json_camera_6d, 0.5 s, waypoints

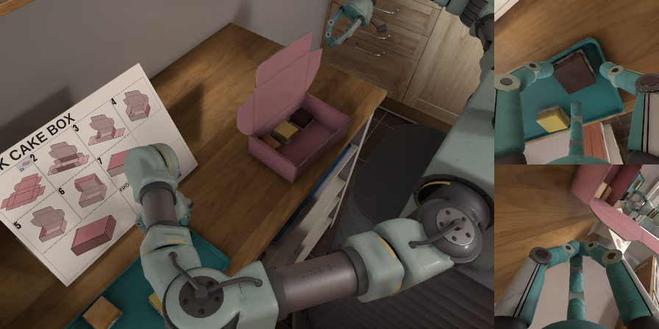R 250 -355 1142, -60 79 11, -42 -20 -88, 0, tips 0 -3 146, 2 7 147, -8 4 146. L -167 153 864, -1 62 78, 60 -63 50, 67, tips 0 42 147, 36 -21 147, -36 -21 147. Base. Camera 1686, 1 -62 -78
{"right": {"position": [0.250, -0.355, 1.142], "rotation": [0.674, 0.583, -0.454, -0.425, -0.196, -0.884], "gripper": 0.000, "thumb": [0.000, -0.003, 0.146], "index": [0.002, 0.007, 0.147], "middle": [-0.008, 0.004, 0.146]}, "left": {"position": [-0.167, 0.153, 0.864], "rotation": [-0.802, -0.471, 0.367, 0.597, -0.625, 0.503], "gripper": 0.067, "thumb": [0.000, 0.042, 0.147], "index": [0.036, -0.021, 0.147], "middle": [-0.036, -0.021, 0.147]}, "base": [0.000, 0.000, 0.000]}

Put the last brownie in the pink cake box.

{"right": {"position": [0.250, -0.355, 1.142], "rotation": [0.674, 0.583, -0.453, -0.425, -0.196, -0.884], "gripper": 0.033, "thumb": [0.000, 0.020, 0.130], "index": [-0.025, -0.015, 0.120], "middle": [0.022, -0.012, 0.122]}, "left": {"position": [-0.167, 0.164, 0.881], "rotation": [-0.815, -0.457, 0.357, 0.580, -0.635, 0.511], "gripper": 0.072, "thumb": [0.000, 0.044, 0.147], "index": [0.038, -0.022, 0.147], "middle": [-0.038, -0.022, 0.147]}, "base": [0.000, 0.000, 0.000]}
